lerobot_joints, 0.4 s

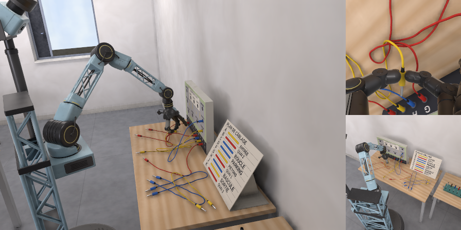R joints -32 44 -32 98 24 41 -36, 766 81 78, 8 -10 -99, 90 44 3, 6, tips 0 -17 158, 30 112 167, 0 12 160, -30 112 167. Torso joints 470. Base. Camera -82 -1439 888, 45 81 -37, 86 -51 -7
{"j1.pos": -32.1, "j2.pos": 44.2, "j3.pos": -32.3, "j4.pos": 98.4, "j5.pos": 24.0, "j6.pos": 40.6, "j7.pos": -36.0, "grip.pos": 4, "thumb_x.pos": 0.0, "thumb_y.pos": -16.7, "thumb_z.pos": 158.1, "index_x.pos": 30.3, "index_y.pos": 111.9, "index_z.pos": 166.8, "middle_x.pos": 0.0, "middle_y.pos": 12.2, "middle_z.pos": 160.4, "ring_x.pos": -30.3, "ring_y.pos": 111.5, "ring_z.pos": 166.8, "t1.pos": 470.2, "forward.pos": 0.0, "left.pos": 0.0, "turn_left.pos": 0.0}

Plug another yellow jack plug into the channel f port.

{"j1.pos": -21.1, "j2.pos": 47.1, "j3.pos": -20.7, "j4.pos": 92.5, "j5.pos": 17.1, "j6.pos": 35.2, "j7.pos": -67.1, "grip.pos": 0, "thumb_x.pos": 0.0, "thumb_y.pos": -8.7, "thumb_z.pos": 154.1, "index_x.pos": 30.3, "index_y.pos": 107.3, "index_z.pos": 169.2, "middle_x.pos": 0.0, "middle_y.pos": -0.8, "middle_z.pos": 153.4, "ring_x.pos": -30.3, "ring_y.pos": 107.2, "ring_z.pos": 170.0, "t1.pos": 471.2, "forward.pos": 0.0, "left.pos": 0.0, "turn_left.pos": 0.0}
